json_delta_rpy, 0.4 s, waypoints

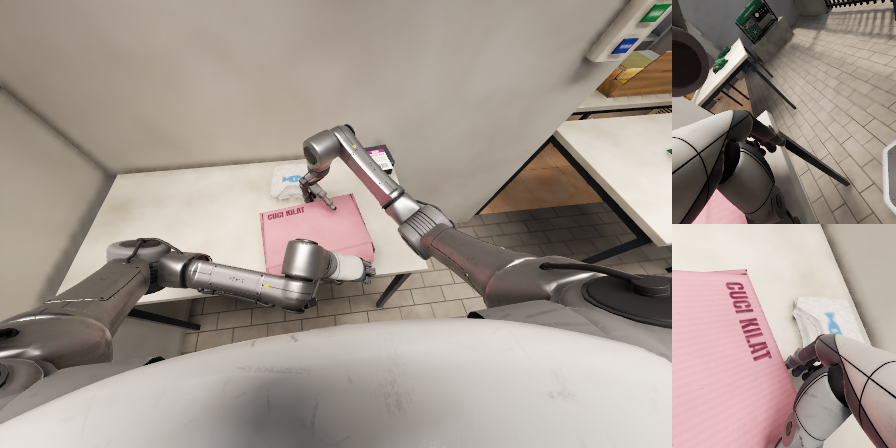R 583 -12 92, -33 -29 -90, 67 60 -44, 104, tips 9 -10 133, 25 113 135, 6 112 135, -11 113 132. L 311 -68 77, 11 2 -99, 2 100 2, 104, tips 9 11 133, 25 -111 135, 7 -112 136, -11 -113 131. Base. Camera 123 -8 723, 51 -7 -86, -13 -99 0

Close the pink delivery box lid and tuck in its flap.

{"right": {"position": {"x": 0.1, "y": 0.0, "z": 0.0}, "thumb": {"thumb_x": 0.5, "thumb_y": 0.4, "thumb_z": -0.3}, "index": {"index_x": -0.1, "index_y": -0.3, "index_z": 0.1}, "middle": {"middle_x": 0.0, "middle_y": -0.2, "middle_z": 0.0}, "ring": {"ring_x": 0.0, "ring_y": -0.1, "ring_z": 0.0}}, "left": {"position": {"x": 8.1, "y": 1.4, "z": 3.6}, "rotation": {"roll": 0.1, "pitch": 0.6, "yaw": 0.0}, "thumb": {"thumb_x": -0.1, "thumb_y": -0.4, "thumb_z": 0.4}, "index": {"index_x": 0.1, "index_y": -1.5, "index_z": 0.2}, "middle": {"middle_x": 0.0, "middle_y": -0.1, "middle_z": 0.0}, "ring": {"ring_x": -0.1, "ring_y": 0.2, "ring_z": 0.0}}, "base": {"forward": -0.1, "left": -0.2, "turn_left": 0.0}}
